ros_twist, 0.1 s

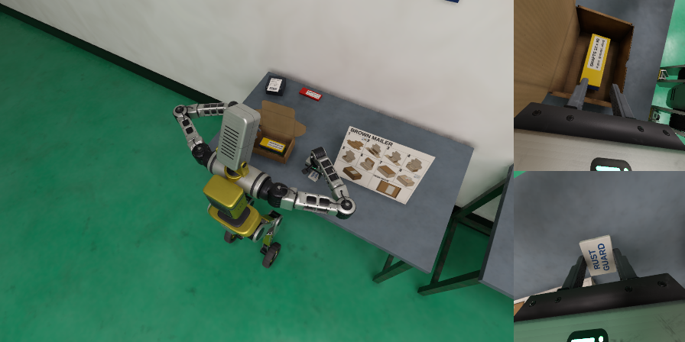R 341 -280 78, 1 -1 -100, 11 99 -1, 49. L 383 128 136, 8 -60 -80, -99 -15 1, 41. Base. Camera -379 -520 1459, 36 33 -87, 55 -83 -9

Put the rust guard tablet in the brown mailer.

right_twist: {linear: {x: 0.046, y: 0.218, z: 0.087}, angular: {x: 0.00, y: 0.01, z: 0.25}}
right_gripper: {position: 0.038}
left_twist: {linear: {x: 0.006, y: 0.241, z: 0.071}, angular: {x: 0.32, y: 0.17, z: -0.03}}
left_gripper: {position: 0.041}
cmd_vel: {linear: {x: 0.000, y: 0.000}, angular: {z: 0.00}}
